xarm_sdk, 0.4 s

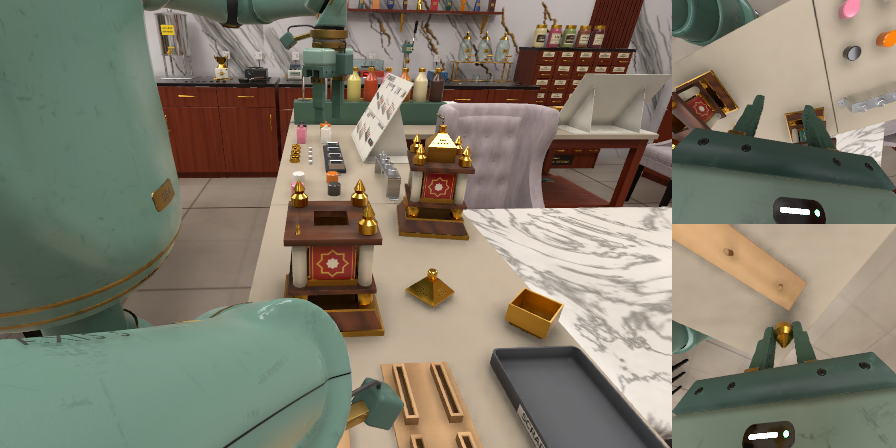R 299 -308 28, 0 0 -100, 71 -71 0, 25. L 364 332 250, 0 0 -100, 57 82 0, 54. Base. Camera 325 -437 386, 7 89 -44, 100 -7 2
right.set_servo_cartesian([299.0, -307.7, 28.1, -179.9, -0.2, 45.1])
right.set_gripper_position(191)
left.set_servo_cartesian([364.5, 331.8, 250.3, -179.9, 0.1, 145.0])
left.set_gripper_position(414)
base.move(0.0, 0.0, 0.0)

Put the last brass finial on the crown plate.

right.set_servo_cartesian([299.4, -300.9, 91.2, -179.9, -0.1, 47.1])
right.set_gripper_position(143)
left.set_servo_cartesian([364.4, 332.1, 250.3, -179.9, 0.1, 145.0])
base.move(0.0, 0.2, 0.0)
